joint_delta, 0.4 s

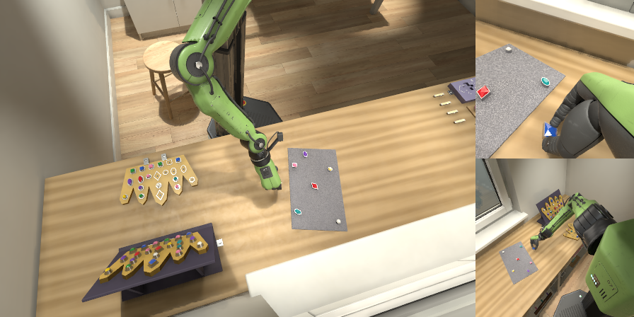R joints -47 60 87 -19 120, 257 -537 53, 25 24 -94, 50 -86 -9, 6, tips 15 32 125, 16 62 125, 6 45 64, -10 42 57. Torso joints 806. Base. Camera 202 -855 882, -12 40 -91, 96 29 0

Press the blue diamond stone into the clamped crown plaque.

R404563394633655494t500508498i501494498m500500500r500500500 B500500500
